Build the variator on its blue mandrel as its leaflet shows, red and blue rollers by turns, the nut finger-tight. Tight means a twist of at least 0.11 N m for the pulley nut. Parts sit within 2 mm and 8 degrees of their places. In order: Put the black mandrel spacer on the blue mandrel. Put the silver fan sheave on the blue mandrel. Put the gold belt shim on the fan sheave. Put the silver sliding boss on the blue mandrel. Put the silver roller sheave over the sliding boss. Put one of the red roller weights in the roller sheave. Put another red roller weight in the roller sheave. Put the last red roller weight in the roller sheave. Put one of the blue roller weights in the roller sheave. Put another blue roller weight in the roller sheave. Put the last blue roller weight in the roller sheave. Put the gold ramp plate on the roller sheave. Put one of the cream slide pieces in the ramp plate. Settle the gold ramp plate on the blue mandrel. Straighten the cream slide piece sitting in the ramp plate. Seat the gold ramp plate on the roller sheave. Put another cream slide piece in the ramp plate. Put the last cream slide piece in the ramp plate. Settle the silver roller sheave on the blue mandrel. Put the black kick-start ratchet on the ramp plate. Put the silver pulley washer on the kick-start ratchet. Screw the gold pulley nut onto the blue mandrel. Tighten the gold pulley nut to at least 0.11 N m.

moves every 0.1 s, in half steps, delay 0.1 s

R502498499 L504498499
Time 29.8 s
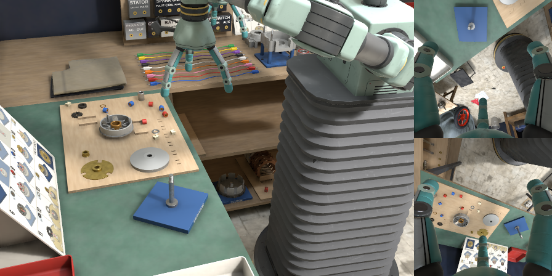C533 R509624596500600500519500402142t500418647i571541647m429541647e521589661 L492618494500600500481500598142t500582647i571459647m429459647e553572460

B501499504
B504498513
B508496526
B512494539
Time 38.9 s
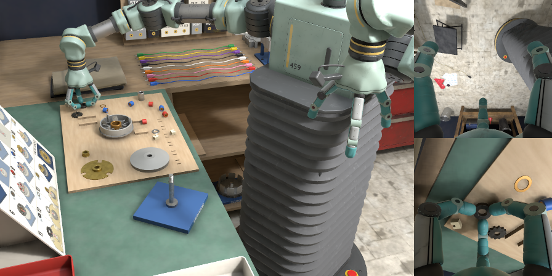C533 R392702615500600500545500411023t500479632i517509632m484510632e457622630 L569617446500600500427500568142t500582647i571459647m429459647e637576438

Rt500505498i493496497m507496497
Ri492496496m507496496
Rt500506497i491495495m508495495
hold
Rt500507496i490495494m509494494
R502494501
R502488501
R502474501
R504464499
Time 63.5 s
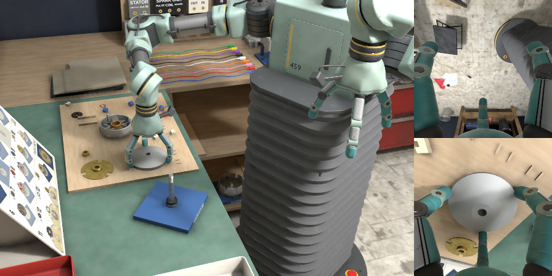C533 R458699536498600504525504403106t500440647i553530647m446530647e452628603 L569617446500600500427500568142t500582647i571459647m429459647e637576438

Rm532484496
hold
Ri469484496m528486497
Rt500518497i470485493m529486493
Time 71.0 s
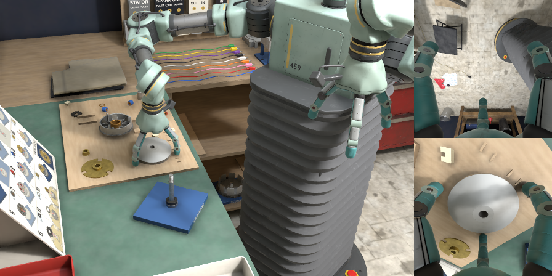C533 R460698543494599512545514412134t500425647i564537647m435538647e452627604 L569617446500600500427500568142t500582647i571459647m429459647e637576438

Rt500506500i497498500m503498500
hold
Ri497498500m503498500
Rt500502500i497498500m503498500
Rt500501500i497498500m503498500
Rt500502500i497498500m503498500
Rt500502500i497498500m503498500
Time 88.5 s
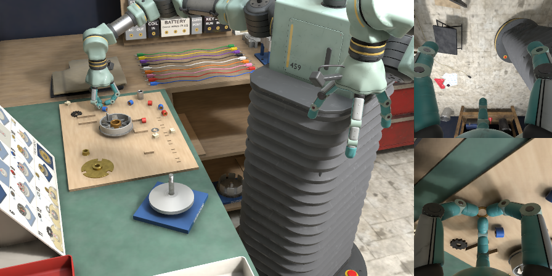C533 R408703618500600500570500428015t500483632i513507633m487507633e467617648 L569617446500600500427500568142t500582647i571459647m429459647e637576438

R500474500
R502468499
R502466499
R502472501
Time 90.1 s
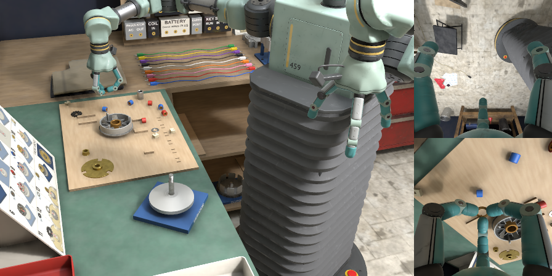C533 R417680600500600500570501429015t500483632i513507633m487507633e468613649 L569617446500600500427500568142t500582647i571459647m429459647e637576438

R580460357
R580484357
R580492357e454510421
R580496357e452510407
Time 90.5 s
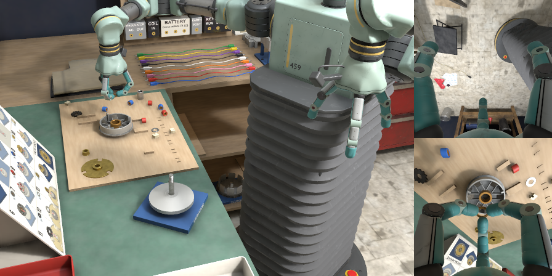C533 R430675576500600501570501429015t500483632i513507633m487507633e461615639 L569617446500600500427500568142t500582647i571459647m429459647e637576438

R580496357e454510396
R580496357e456510388
R580496357
R580498357
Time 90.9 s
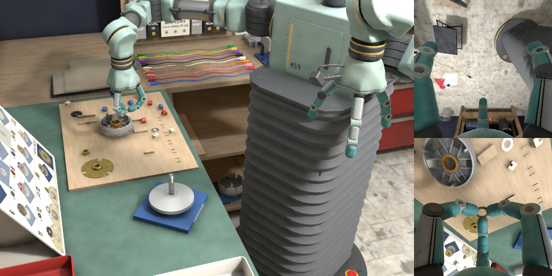C533 R443675551500600501570501428015t500483632i513507633m487507633e454616621 L569617446500600500427500568142t500582647i571459647m429459647e637576438

R580496357
R580496357
R580498357
R580498357
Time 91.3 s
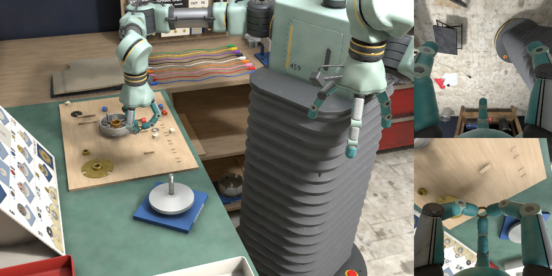C533 R456675527500600501570501428015t500483632i513507633m487507633e450618597 L569617446500600500427500568142t500582647i571459647m429459647e637576439

R580498357
R580496357
R578496359
R575496368
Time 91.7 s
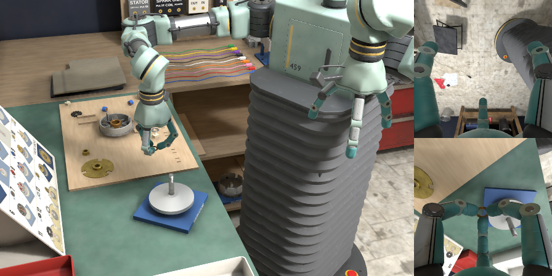C533 R469675502500600501570501429015t500483632i513507633m487507633e454620570 L569617445500600500427500568142t500582647i571459647m429459647e637576439

R566498383
R550500414
R531504446
R516504475
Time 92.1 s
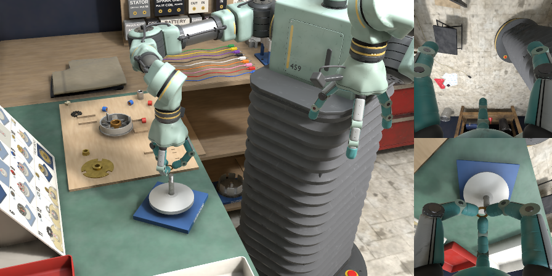C533 R479675485500600501570501428015t500483632i513507633m487507633e460620553 L569617445500600500427500568142t500582647i571459647m429459647e637576439

R506502492
R502498499496500501500
hold
hold
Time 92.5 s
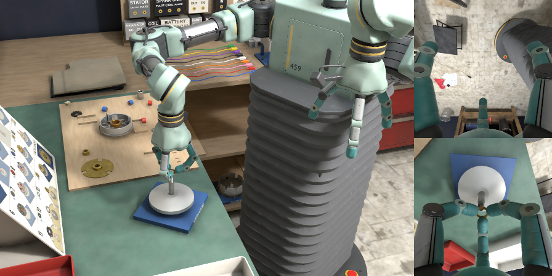C533 R480676484500600500570500428015t500483632i513507633m487507633e461620552 L569617445500600500427500568142t500582647i571459647m429459647e637576439

hold
R499500502499500498500
R497502505
R495504505
R497506505
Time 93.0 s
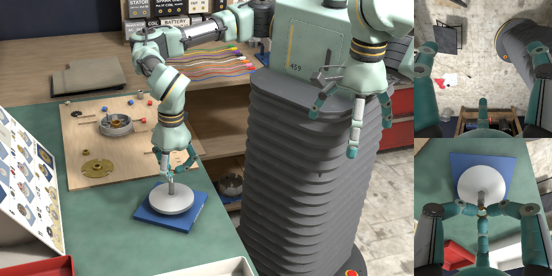C533 R479676484500600500570500428015t500483632i513507633m487507633e461621552 L569617445500600500427500568142t500582647i571459647m429459647e637576439

R499508504
R501510504
R501510502
R501510502
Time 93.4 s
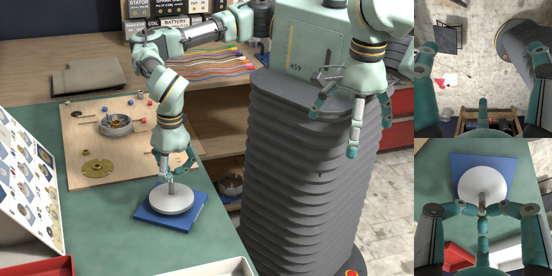C533 R479678484500600500570499429015t500483632i513507633m487507633e461622553 L569617445500600500427500568142t500582647i571459647m429459647e637576439

R501510502
R501510504
R501510502
R501510502
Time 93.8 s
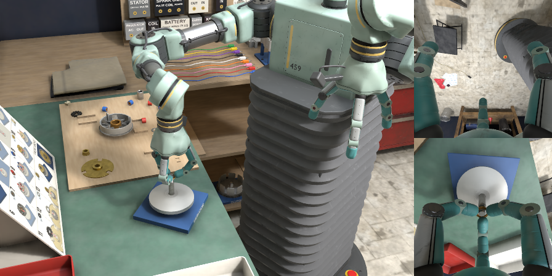C533 R479680484500600500570500429015t500483632i513507633m487507633e461624553 L569617445500600500427500568142t500582647i571459647m429459647e637576439

R501510502
R501510504
R501510504
R501510504
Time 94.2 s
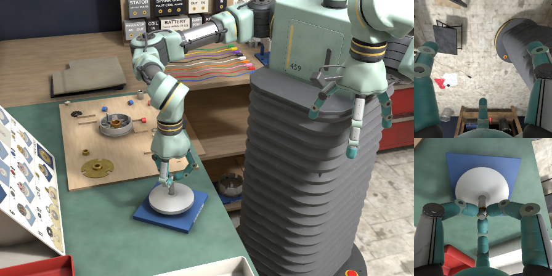C533 R479682484500600500570499429015t500483632i513507633m487507633e461625553 L569617445500600500427500568142t500582647i571459647m429459647e637576439

R501510502
R499510502
R501496502
hold
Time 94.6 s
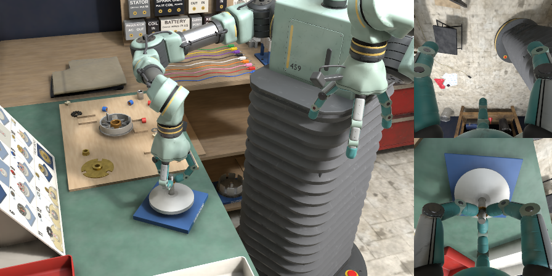C533 R479684484500600500570500428015t500483632i513507633m487507633e461626553 L569617446500600500427500568142t500582647i571459647m429459647e637576439

hold
hold
R501496502
hold
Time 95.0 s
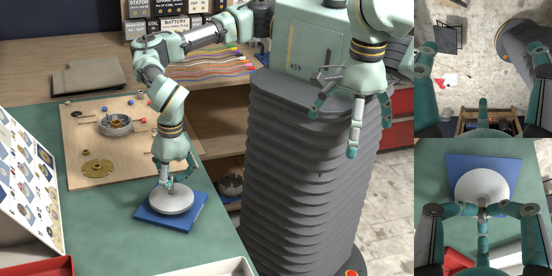C533 R479683484500600500570499429015t500483632i513507633m487507633e461625553 L569617445500600500427500568142t500582647i571459647m429459647e637576439

hold
R501494502
R501488502
R501486502
hold
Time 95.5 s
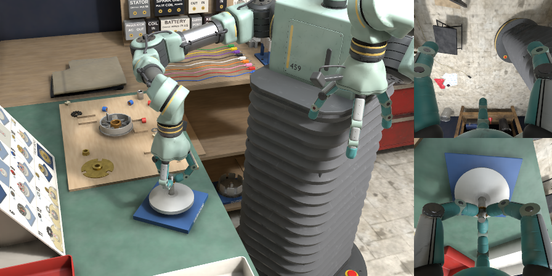C533 R479682484500600500570499428015t500483632i513507633m487507633e461625553 L569617445500600500427500568142t500582647i571459647m429459647e637576439

hold
hold
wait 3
R497500505
R498500507
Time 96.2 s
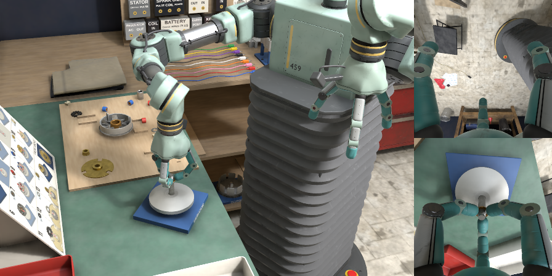C533 R479682484500600500570499429015t500483632i513507633m487507633e461624553 L569617445500600500427500568142t500582647i571459647m429459647e637576439

hold
hold
Ri494498496
hold
hold
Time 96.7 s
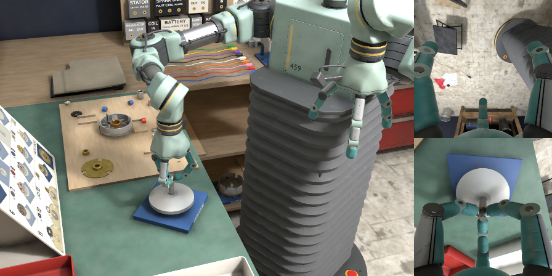C533 R479682485500600500570499429015t500483632i513507633m487507633e461625553 L569617445500600500427500568142t500582647i571459647m429459647e637576439

R501498502
R501502502
R501506502
R501508502501500502500
R501508502
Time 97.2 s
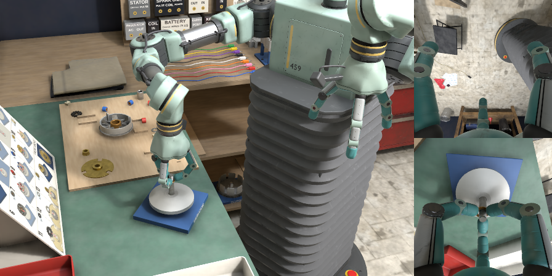C533 R479683485500600500570500428015t500483632i513507633m487507633e461625553 L569617445500600500427500568142t500582647i571459647m429459647e637576439

R501508502
R501508502
hold
hold
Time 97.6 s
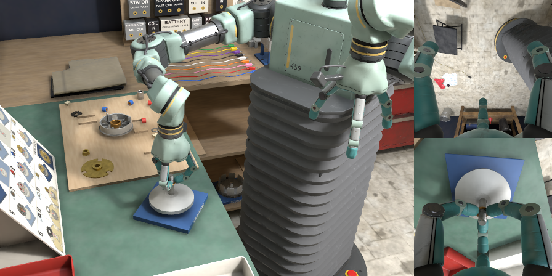C533 R479685485500600500570500428015t500483632i513507632m487507633e461626553 L569617445500600500427500568142t500582647i571459647m429459647e637576439

R499498502
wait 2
R499504502
R499512502
R499528502
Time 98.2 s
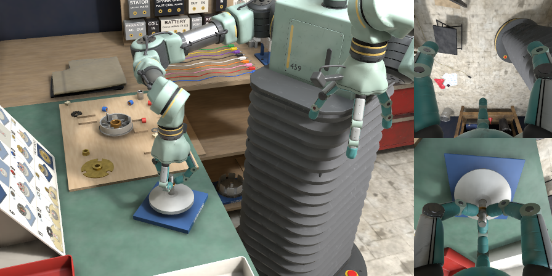C533 R479685485500600500570500429015t500483632i513507632m487507633e461627553 L569617445500600500427500568142t500582647i571459647m429459647e637576439

R499540502
R499540502
R499530502
R499516502
